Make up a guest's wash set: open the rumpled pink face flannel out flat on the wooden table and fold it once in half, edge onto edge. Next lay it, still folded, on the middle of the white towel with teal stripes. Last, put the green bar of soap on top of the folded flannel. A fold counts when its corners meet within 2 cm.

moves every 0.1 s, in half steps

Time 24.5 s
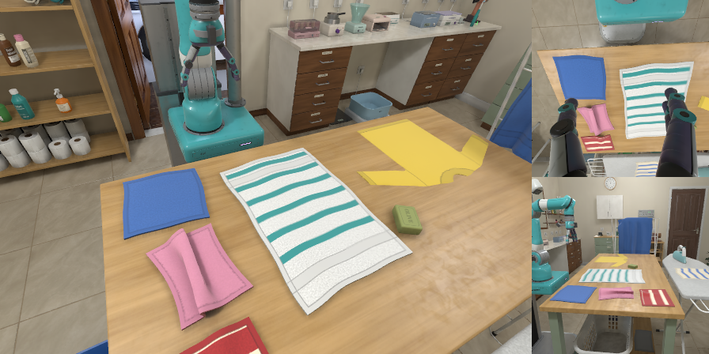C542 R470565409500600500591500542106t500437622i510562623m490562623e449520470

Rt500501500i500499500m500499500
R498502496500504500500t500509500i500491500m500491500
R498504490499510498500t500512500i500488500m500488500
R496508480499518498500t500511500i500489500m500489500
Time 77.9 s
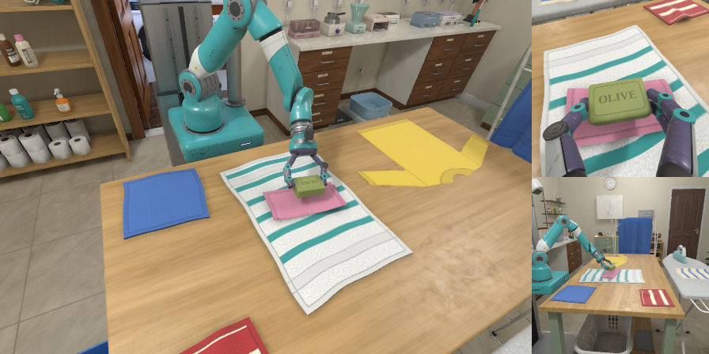C542 R531618378509559420401500489070t500455622i510539623m490541623e489535446

R497508499
R497518499
R499528498
R500532500
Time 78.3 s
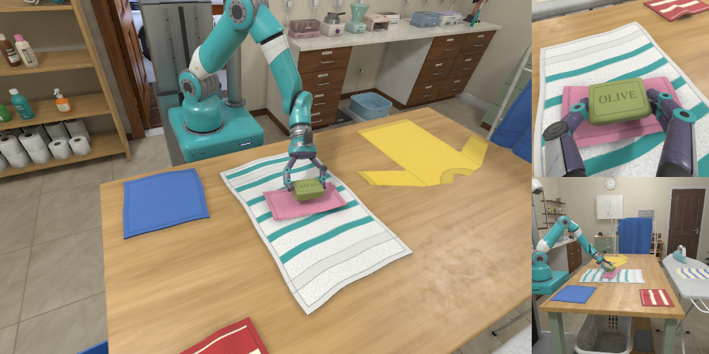C542 R531622378509559420401500489070t500455622i510539623m490541623e490537445

R500528500
R500520500
R500514500
R500510500
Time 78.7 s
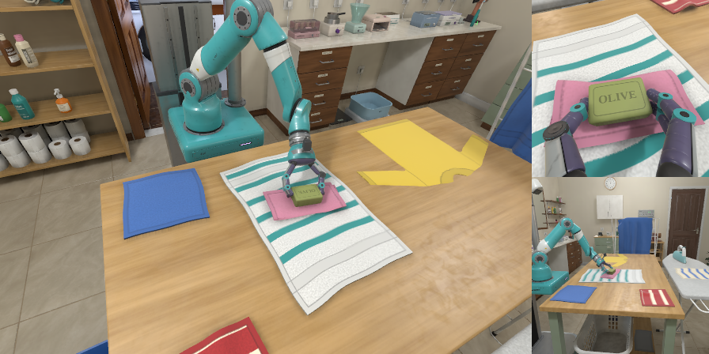C542 R531626378509559420401500489070t500455622i510539623m490541623e493539443

hold
hold
hold
Rt500518499i500486499
R499500498t500509500i500493500m500493500
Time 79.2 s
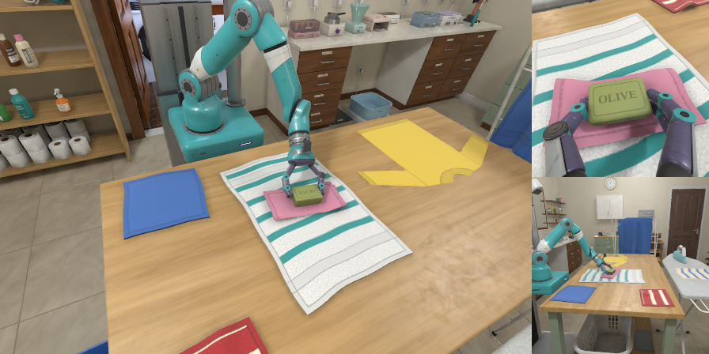C542 R531626378509559419401500489070t500455622i510539623m490541623e493539443

R499496498t500499500i500501500m500501500
R502496499t500499500i500502500m500502500
R502494499t500498500i500503500m500503500
R502492499t500497500i500504500m500504500
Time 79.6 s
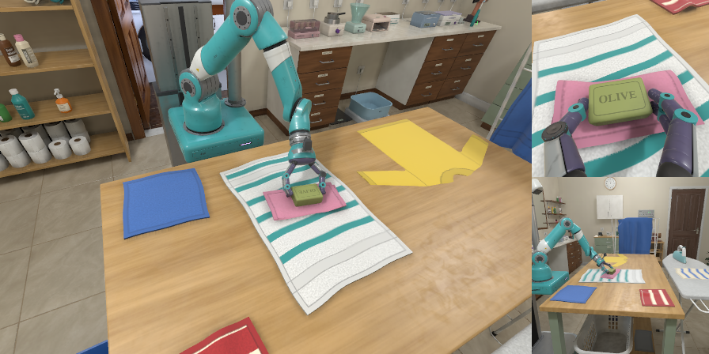C542 R531625378509559420401500489075t500453622i510542623m490543623e493539443

R500486500t500494500i500508500m500507500
R500478504t500496500m500506500
R499468507t500499500
R498458512
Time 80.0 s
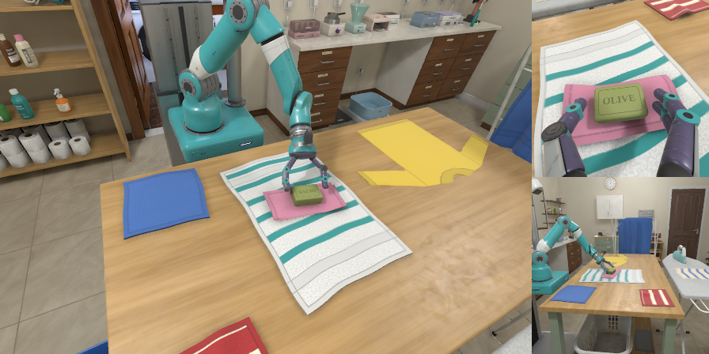C542 R531620379509559420401500489085t500449622i510549623m490549623e490536445

R499454513
R498460512
R499472509
R500486504
